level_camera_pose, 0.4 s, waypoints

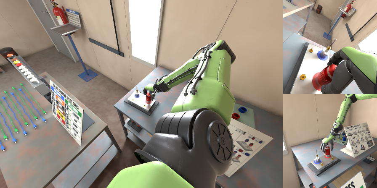R 57 648 521, 0 100 -1, -61 1 79, 55, tips 15 11 124, 24 82 125, 6 82 125, -10 40 66. Base. Head -52 50. Camera 1586, 0 77 64, 100 0 0
R514662380500600499439501579055t500500500i500500500m500500500r500500500 B500500500 E500500

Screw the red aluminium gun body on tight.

R514662381500600499419500558055t500499500
